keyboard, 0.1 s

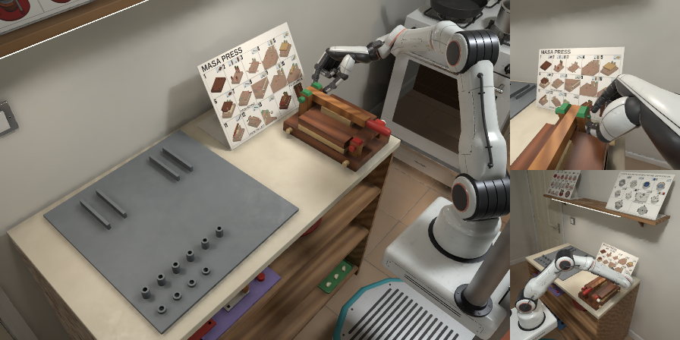R 239 939 1364, -53 75 -38, -70 -14 70, 13, tips 22 43 176, 22 91 179, 9 62 104, -14 56 92, -31 56 84. Base. Camera 1070, 0 71 71, 100 -1 0

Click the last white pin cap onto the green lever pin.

> d3 r3 w1 x1
